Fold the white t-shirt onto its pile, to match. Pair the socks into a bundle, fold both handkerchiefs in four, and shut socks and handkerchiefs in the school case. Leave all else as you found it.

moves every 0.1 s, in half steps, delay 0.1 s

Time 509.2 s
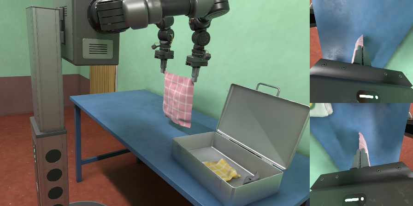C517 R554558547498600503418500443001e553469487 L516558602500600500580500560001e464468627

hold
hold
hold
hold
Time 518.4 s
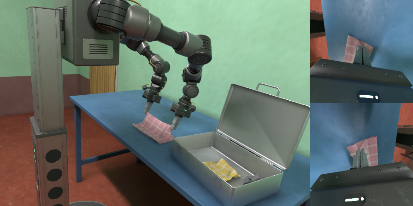C517 R532620531466592481425461446001e547515498 L494620585469592477575539554001e471515617

R501502502 L500502500
R505512503499500503500 L503510503499500503500
R508520504497500503500 L508520506497500505500
R508524506497500503500 L508524506497500505500
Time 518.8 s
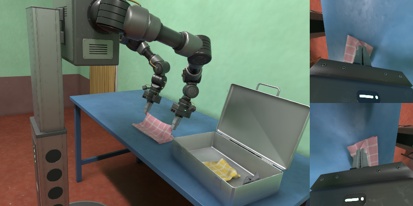C517 R532621531466592481425461446001e546516499 L494620585468592477574539554001e471516616

R508524506497500503500 L508524506499500504500
R508522504 L508522506
R506518504 L508520504
R505520503 L503520503
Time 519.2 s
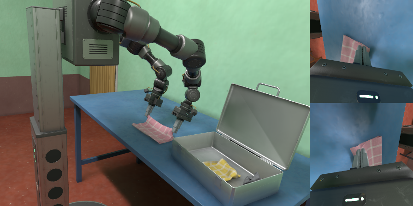C517 R534625533464591479426458447001e542520504 L496625587465591476573542554001e473520609

R503520503 L503520501e501528479
R503520503 L503520501498500501500e500526475
R503518501 L503518501e503520476
R503514501 L503514501
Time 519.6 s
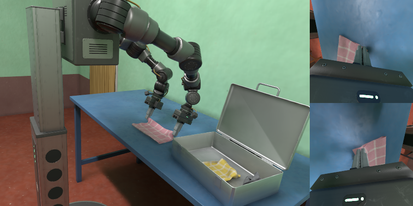C517 R535630533464591479426458447001e538525508 L497630587465590475573543553001e474526603

R504508501500500500514 L503510503502500499514
R503504503501500502506e488514508 L503504503500500500506
R503502503500500500511 L503500503500500500511
R503500503 L503500503
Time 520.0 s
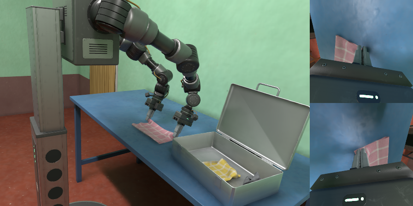C517 R536632534463591479426458447004e536526509 L497632588465590475573543554008e474527601

R505498503499500498512 L506498504502500499512
R508498504501500497500 L506498504501500497500
R508498506 L508498506501500497500
R511496507501500497500 L509498508503500497500
